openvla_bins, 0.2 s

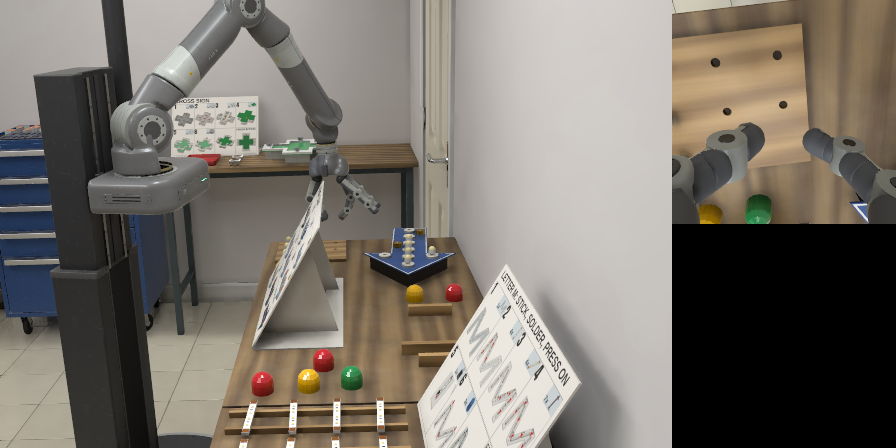R -8 -32 2212, 9 96 27, 98 -4 -19, 29, tips 0 -27 176, 30 123 159, 0 25 178, -30 124 157. Base. Camera 700, -3 -96 -28

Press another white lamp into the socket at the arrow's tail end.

88 124 145 129 122 127 48 128 128 128 128 128 128 128 128 128 128 128 128 128 128 128
